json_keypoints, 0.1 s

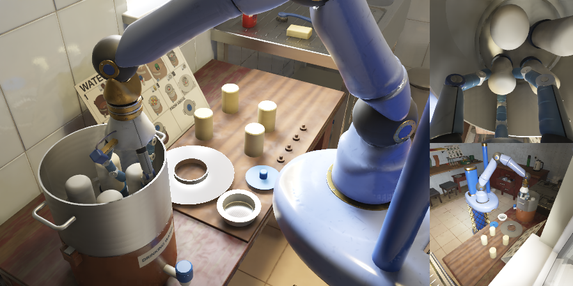R 382 339 251, 0 -2 -100, 98 -20 0, 44, tips 0 -28 146, 26 15 146, -27 16 146. Base. Camera -148 672 805, 54 -57 -62, -73 -68 -1
{"arm": {"points": [382.0, 341.0, 370.9, 350.5, 345.7, 250.9, 413.0, 332.7, 251.0], "thumb": [0.0, -28.5, 146.1], "index": [26.3, 14.8, 146.4], "middle": [-26.5, 16.1, 146.3]}, "base": [0.0, 0.0, 0.000]}

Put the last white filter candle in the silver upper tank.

{"arm": {"points": [382.1, 341.0, 369.8, 358.2, 345.9, 249.8, 405.2, 332.6, 249.8], "thumb": [-1.0, -19.6, 143.1], "index": [12.0, 8.6, 141.2], "middle": [-11.1, 8.5, 140.5]}, "base": [0.0, 0.1, 0.000]}
